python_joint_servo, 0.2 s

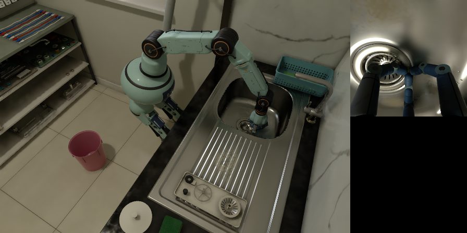R joints -2 56 74 0 35 32, 586 23 643, 7 1 -100, 86 -50 5, 5, tips 0 -11 132, 10 6 131, -8 5 131. Torso joints 182. Base. Camera 559 -893 1714, -31 56 -77, 88 47 -1
arm.servo_j([-0.034, 0.985, 1.284, -0.003, 0.618, 0.561])
arm.gripper.move(0.005)
arm.move_thumb(0.000, -0.011, 0.132)
arm.move_index(0.010, 0.006, 0.131)
arm.move_middle(-0.008, 0.005, 0.131)
torso.move(0.182)
base.move(0.000, 0.000, 0.000)

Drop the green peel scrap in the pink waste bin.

arm.servo_j([-0.034, 0.972, 1.294, -0.005, 0.625, 0.564])
arm.gripper.move(0.000)
arm.move_thumb(0.000, -0.008, 0.130)
arm.move_index(0.005, 0.002, 0.128)
arm.move_middle(-0.005, 0.003, 0.129)
